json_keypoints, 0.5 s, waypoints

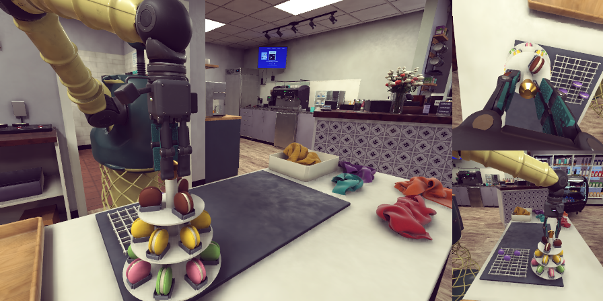R 853 -355 1056, 0 0 -100, -96 27 0, 42. Camera 1190 -568 1180, -66 71 -24, 73 68 2
{"arm": {"points": [853.0, -355.4, 1175.9, 882.9, -363.7, 1055.9, 823.5, -346.9, 1055.9]}}

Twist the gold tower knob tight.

{"arm": {"points": [852.9, -355.4, 1176.5, 874.8, -333.4, 1056.6, 831.2, -377.1, 1056.5]}}
